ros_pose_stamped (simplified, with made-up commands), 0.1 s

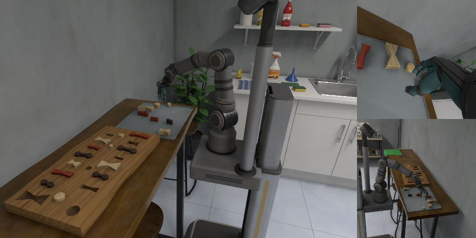R 438 -221 82, 0 1 -100, 68 -73 -1, 37, tips 13 15 105, 20 64 106, 5 64 106. Base. Camera -4 1012 580, 24 -87 -43, -96 -27 1
pose: {position: {x: 0.4379, y: -0.2212, z: 0.0824}, orientation: {x: -0.931, y: -0.366, z: 0.000, w: 0.006}}
gripper: {position: 0.0371}
thumb: {thumb_x: 0.0128, thumb_y: 0.0146, thumb_z: 0.1047}
index: {index_x: 0.0199, index_y: 0.0644, index_z: 0.1056}
middle: {middle_x: 0.0052, middle_y: 0.0641, middle_z: 0.1056}
base: {forward: 0.0000, left: 0.0000, turn_left: 0.000}

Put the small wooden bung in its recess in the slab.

pose: {position: {x: 0.4249, y: -0.2864, z: 0.0654}, orientation: {x: -0.925, y: -0.380, z: 0.000, w: 0.001}}
gripper: {position: 0.0364}
thumb: {thumb_x: 0.0128, thumb_y: 0.0147, thumb_z: 0.1047}
index: {index_x: 0.0199, index_y: 0.0645, index_z: 0.1057}
middle: {middle_x: 0.0051, middle_y: 0.0640, middle_z: 0.1056}
base: {forward: 0.0000, left: -0.0002, turn_left: 0.000}
